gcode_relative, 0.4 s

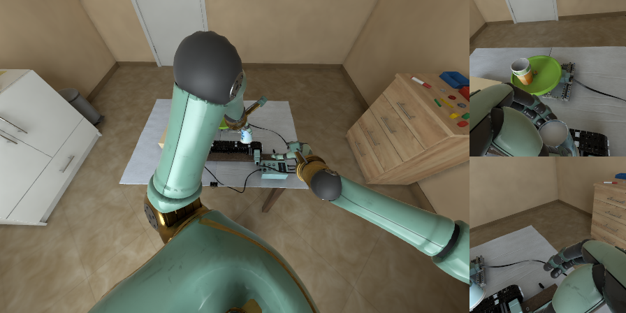R 396 150 985, -4 76 -65, 99 -7 -15, 60, tips 13 4 105, 18 76 106, 3 76 105. L 403 310 948, 42 -30 -86, -13 -96 27, 31, tips 13 -16 105, 18 -59 106, 3 -61 106. Camera 104 52 1382, 36 39 -85, 73 -69 0

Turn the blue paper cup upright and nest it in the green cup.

T1 G91 G1 X27.6 Y25.6 Z-10.8 A13.9 B2.4 C-2.2 S61.7
T2 G91 G1 X23.0 Y-49.1 Z13.3 A-5.8 B3.6 C1.2 S29.2
